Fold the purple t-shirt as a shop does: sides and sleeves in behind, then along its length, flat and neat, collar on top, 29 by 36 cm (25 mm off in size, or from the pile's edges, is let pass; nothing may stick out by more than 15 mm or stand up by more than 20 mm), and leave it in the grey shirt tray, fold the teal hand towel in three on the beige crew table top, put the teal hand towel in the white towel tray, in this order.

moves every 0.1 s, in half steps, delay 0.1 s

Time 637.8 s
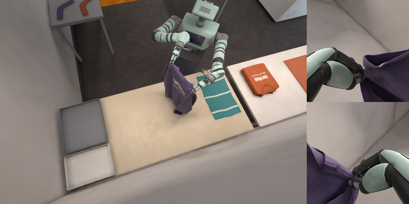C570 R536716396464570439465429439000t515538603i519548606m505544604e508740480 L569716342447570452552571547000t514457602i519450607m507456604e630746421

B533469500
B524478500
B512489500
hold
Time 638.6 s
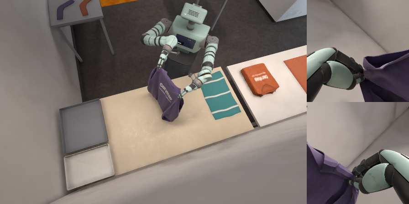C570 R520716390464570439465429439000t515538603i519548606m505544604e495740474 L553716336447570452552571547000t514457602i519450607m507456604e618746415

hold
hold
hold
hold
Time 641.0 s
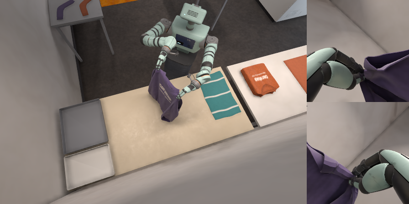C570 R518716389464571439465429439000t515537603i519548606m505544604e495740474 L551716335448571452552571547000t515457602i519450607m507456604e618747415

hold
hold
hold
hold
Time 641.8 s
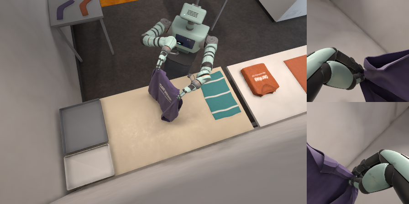C570 R519716389464571439465429439000t515537603i519548606m505544604e494740474 L552716335447570452552571547000t515457602i519450607m507456604e617748414

R511498507 L509498508 B504495500
R515496508 L515496511 B505494500
R518496508 L518496508 B505494500
R518498508 L518496508 B506493500
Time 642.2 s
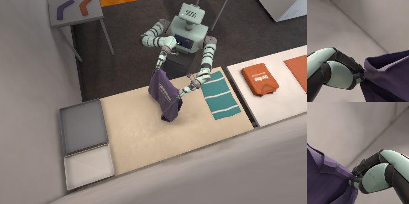C570 R519716389464571439465429439000t515537603i519548606m505544604e493740472 L551716335448571452552571547000t515457602i519450607m507456604e616750412

R521496509 L522496510 B507492500
R521496509 L522498510 B507491500
R522498510 L522498510 B507490500
R525496513 L523496512 B508490501
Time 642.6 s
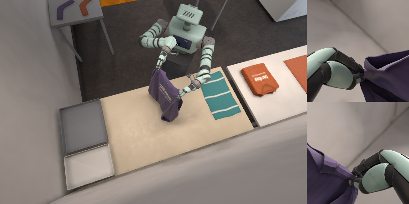C570 R519717389464571439465429439000t515537603i519548606m505544604e490739469 L551717335447570452552571547000t515457602i519450607m507456604e614754410

R525496513 L526496512 B509490501
R528496511 L528498511 B509489500
R530496511 L529498509 B510488500
R529496512 L529496512 B510488500
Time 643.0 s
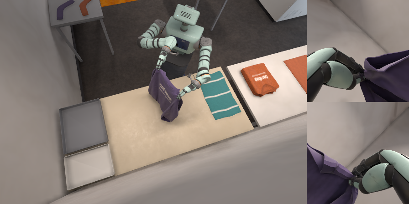C570 R519716389464571439465429439000t515537603i519548606m505544604e488739465 L552717335448570452552571547000t515457602i519450607m507456604e612757407

R529498512 L527496513 B510488500
R530498514 L530496514 B510488500
R532496512 L532496512 B510487500
R532496512e520490493 L532496512 B511487500
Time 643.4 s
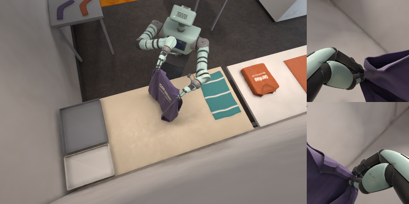C570 R519716389465571439465429439000t515537603i519548606m505544604e485739462 L552716335447570452552571547000t515457602i519450607m507456604e610760405

R530498514 L530496514 B511487501
R529498512 L530496511 B510487501
R529496512 L529496512 B510488500
R530496514 L530496514 B510488500
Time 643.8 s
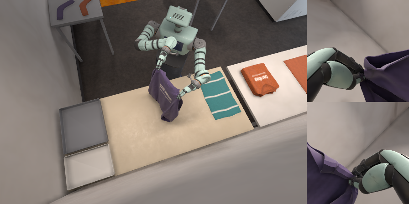C570 R519716389465571439465429439000t515537603i519548606m505544604e483738458 L552716336448570452552571547000t515457602i519450607m507456604e607762402

R532496512 L532496512 B510488500
R529496512 L528496511 B510488500
R526498512 L525496510 B510488500
R523498512 L523496512 B509489500
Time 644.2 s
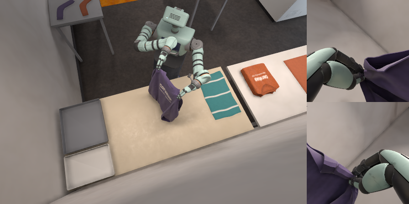C570 R519717389465571439465429439000t515537603i519548606m505544604e481737455 L552716335448570452552571547000t515457602i519450607m507456604e605764400

R525496513 L523496512 B508490500
R525496513 L526496512 B508490501
R523496512 L523494512 B508491501
R519498510 L519496510 B507492500
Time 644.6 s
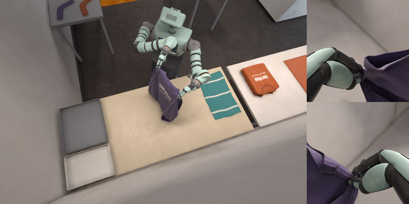C570 R519716390465571439465429439000t515537603i519548606m505544604e480737452 L552716336448570452552571548000t515457602i519450607m507456604e603765399

R518498508 L516498507 B506492500
R516496510 L515496508 B506493500
R513496512 L513494510 B505494500
R513496510 L512496508 B504495500
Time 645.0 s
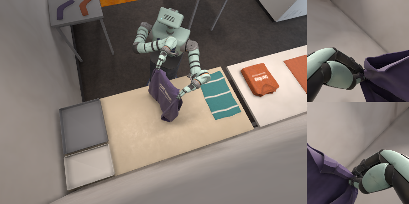C570 R519716389465571439465429439000t515537603i519548606m505544604e480737450 L551717335448571452552571548000t515457602i519450607m507456604e602766398

R512496508 L512496508 B504496500
R508496506 L509496508 B503496500
R504498505 L504496505 B502497500
R501498507 L500496506
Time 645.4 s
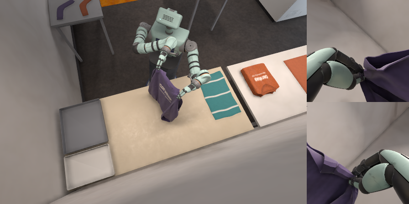C570 R519716389465571439465429439000t515537603i519548606m505544604e479737450 L551716335448570452552571548000t515457602i519450607m507457604e601766397

hold
hold
hold
hold
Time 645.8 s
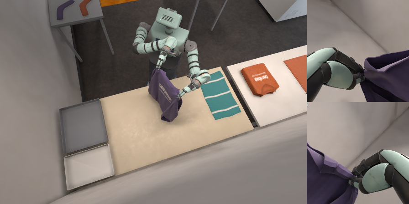C570 R519716389465571439465429439000t515537603i519548606m505544604e480737449 L552717336448570452552571548000t515457602i519450607m507457604e601766397

L498496504
hold
hold
hold
hold
